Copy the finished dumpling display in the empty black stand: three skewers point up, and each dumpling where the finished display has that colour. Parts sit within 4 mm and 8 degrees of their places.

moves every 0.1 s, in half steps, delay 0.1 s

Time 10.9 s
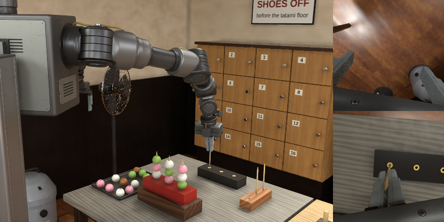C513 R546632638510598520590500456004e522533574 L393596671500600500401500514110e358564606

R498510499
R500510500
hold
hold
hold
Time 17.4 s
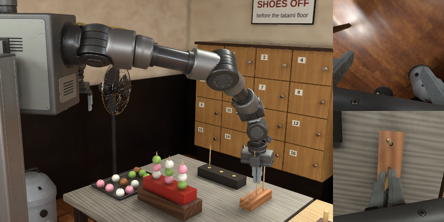C513 R584641576509599514590498456004e540531534 L393596671500600500401500514110e358564606

R500466500
R499450502
R496438509
R491436522
R478450547502500501500
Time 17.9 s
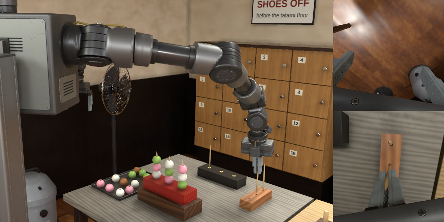C513 R583630577510598514590497456004e541525530 L393596671500600500401500514110e358564606

R458476576
R446498597502500501500e490500560
R445504605502498501500
R449500607
R452498604502500501500
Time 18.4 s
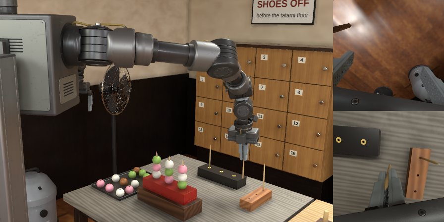C513 R573626597509598516590499456004e540523539 L393596671500600500401500514110e358564606

R452496604504500500500
R451494599
R453500589503500499500
R458512576
R470524551502500501500
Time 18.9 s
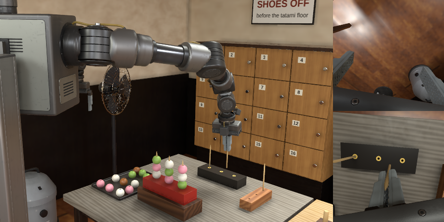C513 R561625622509598518590499456004e532526559 L393596671500600500401500514110e358564606

R484528524
R495522507
R501510498
hold
hold
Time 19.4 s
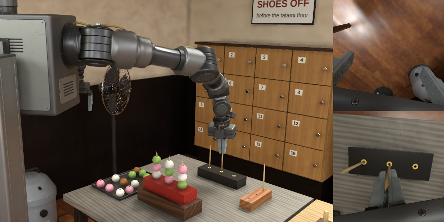C513 R558630627509598519590500456004e528531565 L394596671500600500401500514110e358564606

hold
hold
hold
R499502502
R499504504
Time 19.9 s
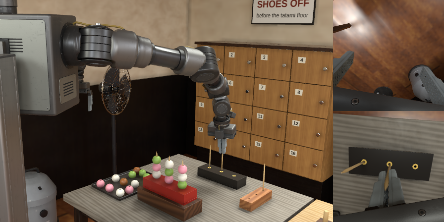C513 R558630627509598519590500456004e528531565 L393596671500600500401500514110e358564606

R499506504
hold
hold
hold
hold
